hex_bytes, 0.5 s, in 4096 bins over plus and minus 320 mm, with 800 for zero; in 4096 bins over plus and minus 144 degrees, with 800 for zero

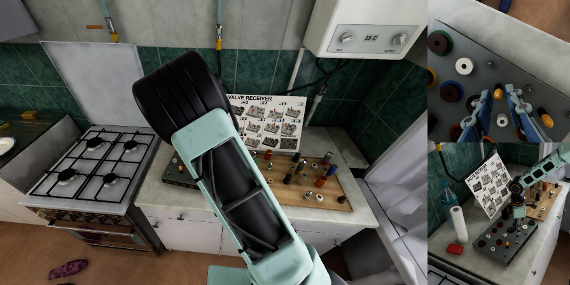R -57 614 469, 0 100 0, -84 0 -54, 25. Base. Camera 711, 0 69 72, 100 0 0

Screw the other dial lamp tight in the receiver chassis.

8078027F77FE80853ED18800800800
